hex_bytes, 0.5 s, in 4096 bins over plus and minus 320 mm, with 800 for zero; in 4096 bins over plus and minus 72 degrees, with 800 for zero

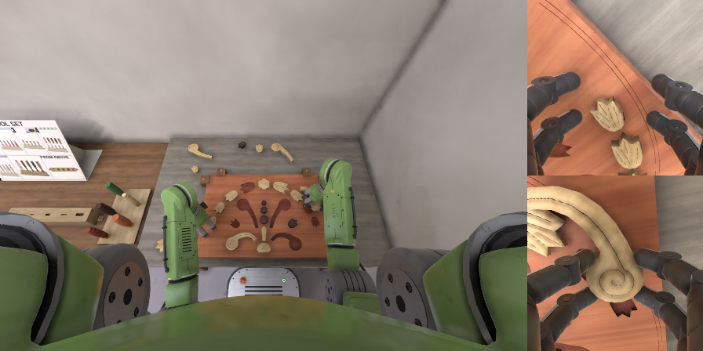R 213 763 300, -1 100 1, 99 1 -17, 30, tips 19 -23 145, 18 23 145, -18 24 145, -18 -24 145. L -234 770 221, 1 100 0, -70 1 72, 58, tips 19 37 146, 18 -37 146, -18 -38 147, -18 37 146. Base. Head 0 60. Camera 838, 0 87 49, 100 0 0

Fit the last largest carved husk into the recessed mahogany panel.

52D68080B86C84144DE16800800800800800800800800800800800800AEF94D8378008069508A1800800800800800800800800800800800800800800800800800
